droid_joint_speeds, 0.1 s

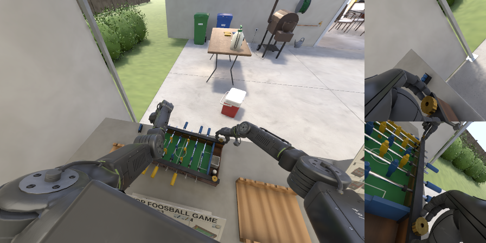R joints 64 15 -93 46 109 -39 -54, 605 -47 102, 0 -2 -100, 37 93 -2, 38, tips 12 14 104, 20 65 105, 5 65 105, -8 34 55, -18 33 50. L joints 43 2 21 43 -49 -78 83, 589 403 102, 0 0 -100, 5 -100 0, 38, tips 13 -14 105, 20 -65 106, 5 -64 105, -8 -34 55, -17 -33 50. Torso joints 860. Base. Camera 128 28 747, 62 24 -75, 36 -93 0

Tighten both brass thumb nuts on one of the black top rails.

[-0.01, -0.01, 0.04, -0.05, 0.02, -0.03, -0.09, 0.52, 0.000, 0.000, 0.000, 0.000, 0.000, 0.000, 0.000, 0.000, 0.000, 0.000, 0.000, 0.000, 0.000, 0.000, 0.000, -0.03, -0.02, 0.00, 0.06, 0.00, -0.03, -0.02, 0.53, 0.000, 0.000, 0.000, 0.000, 0.000, 0.000, 0.000, 0.000, 0.000, 0.000, 0.000, 0.000, 0.000, 0.000, 0.000, 0.000, 0.000, 0.000, 0.00]
